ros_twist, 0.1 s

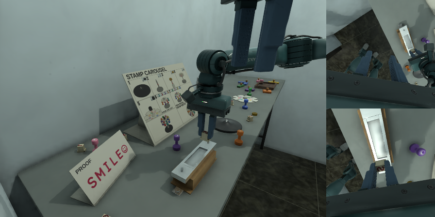R 585 -12 115, 0 0 -100, 95 -32 0, 19. L 521 190 350, 0 0 -100, 50 -86 0, 40. Base. Camera 553 446 374, 32 -87 -37, -94 -34 -2

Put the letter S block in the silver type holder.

right_twist: {linear: {x: 0.000, y: 0.000, z: 0.000}, angular: {x: 0.00, y: 0.00, z: 0.00}}
right_gripper: {position: 0.008}
left_twist: {linear: {x: 0.000, y: 0.000, z: 0.000}, angular: {x: 0.00, y: 0.00, z: 0.00}}
left_gripper: {position: 0.040}
cmd_vel: {linear: {x: 0.000, y: 0.000}, angular: {z: 0.00}}
